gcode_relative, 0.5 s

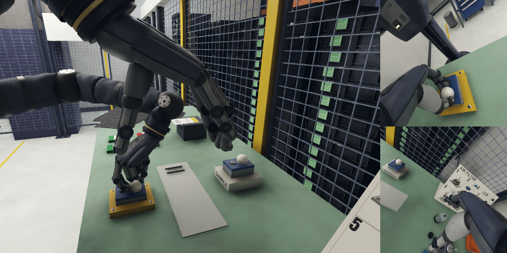R 571 -69 285, 0 0 -100, 100 0 0, 96, tips 15 -12 123, 21 106 124, 4 106 125, -13 107 122, -28 104 102. L 512 201 58, 0 -1 -100, 94 33 0, 24, tips 21 -27 124, 24 -65 125, 6 -66 124, -10 -43 56, -22 -41 51. Camera 532 -312 390, 23 91 -34, 97 -25 0

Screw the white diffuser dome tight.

T1 G91 G1 X0.0 Y-0.2 Z0.0
T2 G91 G1 X-0.3 Y-0.4 Z16.2 A0.0 B0.0 C0.0 S41.0
T2 M100 (thumb) -3.9 7.8 0.0
T2 M100 (index) 0.1 -9.4 0.0
T2 M100 (middle) 0.0 -8.1 0.9
T2 M100 (ring) 0.1 1.9 5.9
T2 M100 (little) -0.7 0.8 3.8
